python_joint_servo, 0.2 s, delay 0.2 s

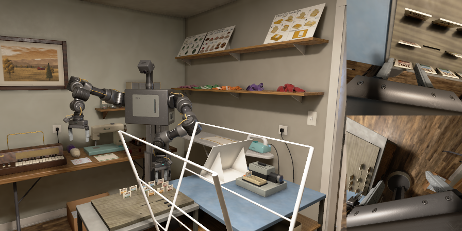R joints 113 27 -118 88 -73 21 150, 580 -256 1146, 0 0 -100, 0 -100 0, 110. L joints 71 29 -115 115 -64 -29 43, 361 206 857, 0 0 -100, 78 -63 0, 56. Torso joints 873. Base. Camera 1836 760 1502, -94 -30 -14, -30 95 0
right.servo_j([1.964, 0.469, -2.061, 1.544, -1.276, 0.358, 2.612])
right.gripper.move(0.110)
left.servo_j([1.247, 0.512, -2.014, 2.003, -1.122, -0.502, 0.758])
left.gripper.move(0.056)
torso.move(0.873)
base.move(0.000, 0.000, 0.000)

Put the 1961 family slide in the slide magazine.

right.servo_j([1.964, 0.468, -2.062, 1.542, -1.276, 0.359, 2.611])
left.servo_j([1.231, 0.512, -2.016, 1.983, -1.106, -0.511, 0.735])
